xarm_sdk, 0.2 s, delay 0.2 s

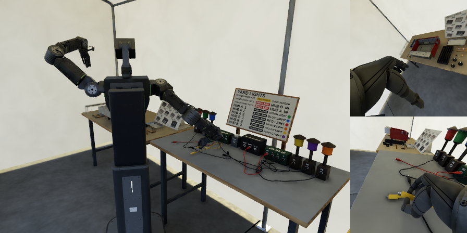R 67 -482 866, 0 49 -87, 100 -1 0, 3, tips 14 27 90, 16 47 91, 6 38 53, -8 35 48, -18 34 44. L 478 305 1435, 0 0 -100, -100 0 0, 81, tips 13 10 103, 18 -89 104, 3 -90 105, -11 -90 102, -24 -88 86. Base. Camera -1462 -54 1570, 95 -16 -28, -16 -99 0
right.set_servo_cartesian([67.2, -482.0, 866.2, -179.9, -29.0, 89.4])
right.set_gripper_position(35)
right.move_thumb(14.3, 26.5, 89.9)
right.move_index(15.5, 47.0, 90.9)
right.move_middle(5.8, 37.9, 52.5)
right.move_ring(-8.2, 34.5, 47.7)
right.move_little(-17.7, 33.6, 43.6)
left.set_servo_cartesian([478.4, 304.7, 1435.0, 180.0, 0.0, -90.0])
left.set_gripper_position(850)
left.move_thumb(12.7, 10.4, 103.3)
left.move_index(17.7, -89.1, 104.2)
left.move_middle(3.3, -89.5, 105.2)
left.move_ring(-10.6, -90.1, 102.1)
left.move_little(-23.6, -87.9, 85.7)
base.move(0.0, 0.0, 0.0)

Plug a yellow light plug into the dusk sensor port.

right.set_servo_cartesian([78.3, -492.4, 868.9, -180.0, -29.1, 75.6])
right.set_gripper_position(5)
right.move_thumb(15.4, 32.1, 87.6)
right.move_index(16.3, 41.1, 87.7)
right.move_middle(5.8, 37.9, 52.4)
right.move_ring(-8.3, 34.7, 47.4)
right.move_little(-17.4, 33.6, 43.6)
left.set_servo_cartesian([478.5, 304.5, 1435.1, 180.0, 0.0, -90.0])
base.move(0.1, 0.0, 0.0)
